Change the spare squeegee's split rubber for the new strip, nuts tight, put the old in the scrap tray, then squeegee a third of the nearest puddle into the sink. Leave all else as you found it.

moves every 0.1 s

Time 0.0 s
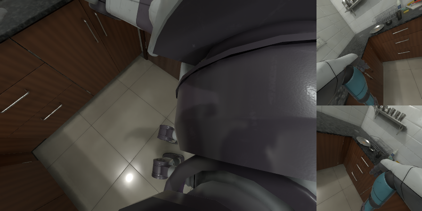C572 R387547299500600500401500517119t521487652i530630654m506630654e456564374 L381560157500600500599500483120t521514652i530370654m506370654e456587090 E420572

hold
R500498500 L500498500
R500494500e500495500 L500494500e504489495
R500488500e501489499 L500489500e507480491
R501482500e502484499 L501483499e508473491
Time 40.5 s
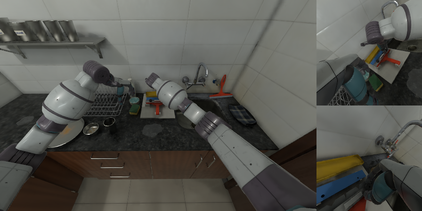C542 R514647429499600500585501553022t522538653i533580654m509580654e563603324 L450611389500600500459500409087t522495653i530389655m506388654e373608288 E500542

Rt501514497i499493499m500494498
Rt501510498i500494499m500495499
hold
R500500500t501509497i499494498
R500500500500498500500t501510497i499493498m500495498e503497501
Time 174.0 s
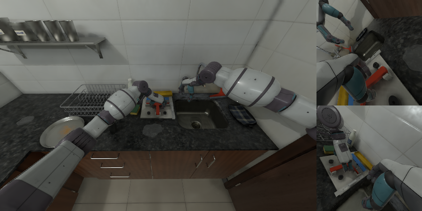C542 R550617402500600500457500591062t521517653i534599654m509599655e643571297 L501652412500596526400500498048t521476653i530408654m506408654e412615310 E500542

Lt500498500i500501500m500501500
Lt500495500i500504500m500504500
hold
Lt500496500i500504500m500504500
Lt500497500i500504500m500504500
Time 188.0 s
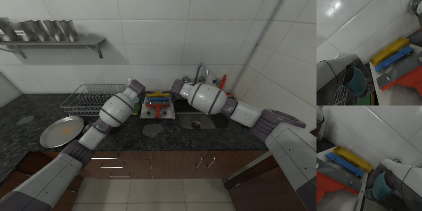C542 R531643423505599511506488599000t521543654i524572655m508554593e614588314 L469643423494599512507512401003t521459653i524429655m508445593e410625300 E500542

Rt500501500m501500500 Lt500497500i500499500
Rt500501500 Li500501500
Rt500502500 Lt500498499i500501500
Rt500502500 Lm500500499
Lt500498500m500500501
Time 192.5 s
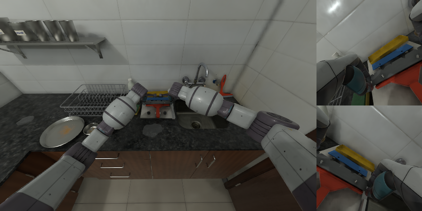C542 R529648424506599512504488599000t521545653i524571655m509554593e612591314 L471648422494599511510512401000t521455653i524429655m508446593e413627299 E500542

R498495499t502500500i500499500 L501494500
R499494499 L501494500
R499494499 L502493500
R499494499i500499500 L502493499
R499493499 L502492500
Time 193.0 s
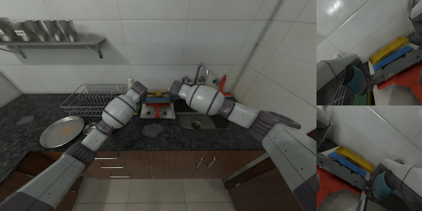C542 R529645423506599512504488599000t521545653i524571655m509554593e612590314 L471645422494599511510512401000t521455653i524429655m508446593e413627299 E500542

R498493499t503500500 L501492500
R498493499 L501492500
R498495499 L501494500t503499500
hold
R499500500 L502499500
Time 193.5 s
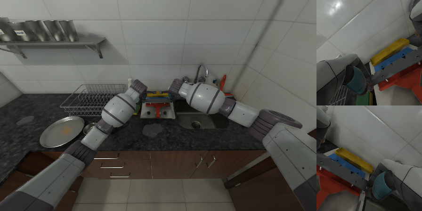C542 R529642423506599512504488599000t521545653i524571655m509554593e613589315 L471643422494599511510512401000t521455653i524429655m508446593e412626300 E500542

hold
hold
hold
R499500504 L502500504
R500501513 L503500512
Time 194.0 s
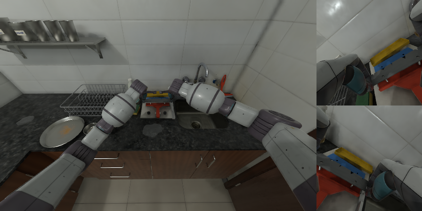C542 R529642425506599512504488599000t521545653i524571655m509554593e612589315 L471643423494599511510512401000t521455653i524429655m508446593e413626301 E500542

R501502523 L503501522499500500500
R501502530499499500500 L504501529499499500500t503500500
R502502534 L505501533
R502501535499499501500 L505501534500499500500
R502502534 L505501534500499500500
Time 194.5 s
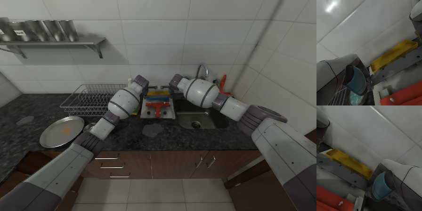C542 R530644440505599509502491600000t522545653i524571655m509554593e604588320 L473644438494599509511510401000t522455653i524429655m508446593e421620309 E500542

R501502535500499500500 L505501533500499500500
R502502535500499500500 L505501533500499501500
R502502535500499500500 L504501533
R502502535500499501500 L505500533500499500500
R501502535 L504501533500499500500
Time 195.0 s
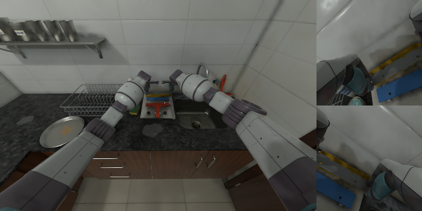C542 R532645458504600507501492600000t522545653i524571655m509554593e589585327 L474645454493600507513508401000t522455653i524429655m508446593e433609319 E500542

R501503530500499500500i500501500 L504502529
R500507521 L504506521
R500510512t502501501 L503509512
R499510506 L502510506501500500500
R499511502i500499500 L501511502
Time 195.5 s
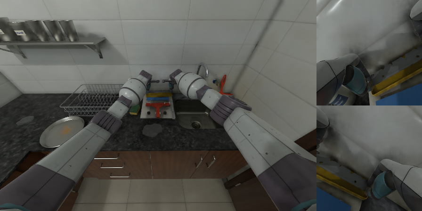C542 R533648466504600507500493600000t522546654i524572655m509554593e577583331 L475648462493600507513507401000t522455653i524429655m508446593e442601325 E500542

R498513500 L501512501
R498513500t501499500 L501512500t502500500
R498510500t501498500 L502510500
R499507500 L502506500
Rt502499499 Li500500501
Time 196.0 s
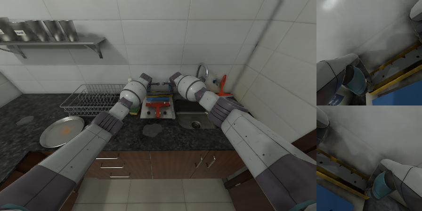C542 R533654466505600508500492600000t521545654i524571655m509554593e574586330 L475654462493599507513508401000t522455653i524429655m508446593e443602324 E500542

Rt502500499
hold
Li500497500
Rt502498500i500502499 Lt501499500i500499499
Rt501496500i499504499 L501500500t501503500i499496499
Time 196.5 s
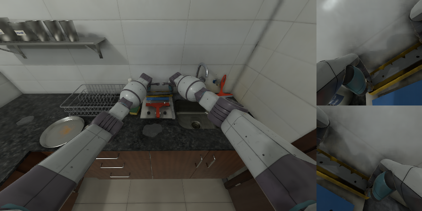C542 R533654466505600508500492600000t521544653i524571654m509554593e574586330 L475654462493599507513508401000t521455653i524428655m508446593e443603324 E500542

R500500500t501495500i499505499 L500500500t501504500i499496499
R501499500i499505500 L499499500t502505500
R502498500t501498501 L499498499
R501496500t501501501i500500501m499500499 L499495499t502502500i500500501
R501492499t500502500m500500498 L500492500t500499500
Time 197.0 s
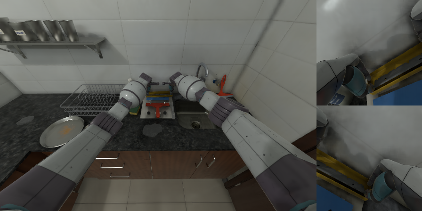C542 R533653466505600508500492600004t521541653i524576655m509554592e575586330 L475653462493599507513508401005t523460653i524424655m508446593e442603324 E500542

R500485499 L500485500t499496500i500504500
R499480497i500499500 L500480497i501505499
R498484486500501500500t500501500m500500499 L497484489500501500500t499500500i500503499m500500499
R497492474500502500500 L494493479499502500500t499500500i500502500m500500498
R497501464499503500500t500501500i500497500m499500502e536510487 L490502471499503499500t500498500m501500500
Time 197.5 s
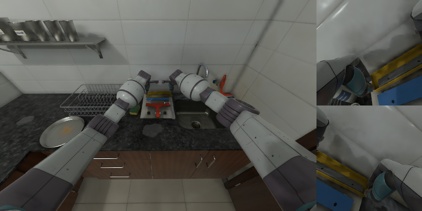C542 R532646459505600508502492600001t522543653i524575655m509554591e584586328 L474646456493599507511508401000t521457653i524429655m508446592e437606322 E500542

R495504462499504500500t500499500i500499500e532509487 L490504469499504499500t500499500i500499500m500500499
R496505466499504499500t499500500i500499500m500500501 L491505472499503499500i500501500m500500501
R496505473t500502500i500498500m500501501 L494505478499503499500t500499500
R498502485t500501500i500499500m500501500 L496503488i500501500
Ri500499500m500500499
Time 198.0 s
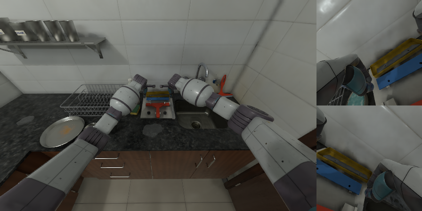C542 R530648446506599508506492599000t521544653i524572655m508555593e596590323 L470648446495600508507508401000t522455653i524430655m508446593e426616313 E500542

Rt500501500i500499500m500500501
Rt500501500m500499500 L500501500
Rt500500501i500499500m500500501
Rt500501500i500498500
Rm500500499
